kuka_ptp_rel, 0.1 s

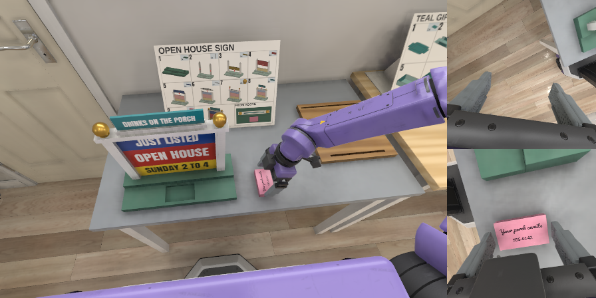R joints 137 35 20 127 111 33 131, 388 -171 801, 0 24 -97, 100 0 0, 94. L joints 123 70 84 72 -18 -159 -146, 476 530 1102, 0 0 -100, -60 -80 0, 94. Torso joints 680. Base. Head -6 56. Camera 121 -7 1384, 56 -6 -83, -10 -99 0

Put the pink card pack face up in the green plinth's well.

R: PTP_REL {A1 -0.49, A2 -0.12, A3 -0.08, A4 -0.26, A5 -0.18, A6 -0.37, A7 0.16}
